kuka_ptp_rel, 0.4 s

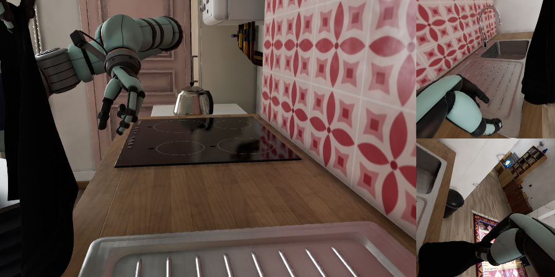R joints 149 14 -135 42 -103 145 -127, 526 -46 346, 0 0 -100, 14 -99 0, 0, tips 12 33 104, 14 44 105, 5 38 52. L joints 103 80 -78 127 90 -58 113, 477 106 190, 0 -55 -84, -100 -5 3, 20, tips 12 -17 104, 13 -62 105, 5 -36 62. Torso joints 232. Camera 955 -233 323, -60 75 -27, 78 62 0

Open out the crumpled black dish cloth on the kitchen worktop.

L: PTP_REL {A1 5.00, A2 -5.02, A3 -0.64, A4 -3.72, A5 12.92, A6 -8.30, A7 -14.71}
L: GRIP(19.6)
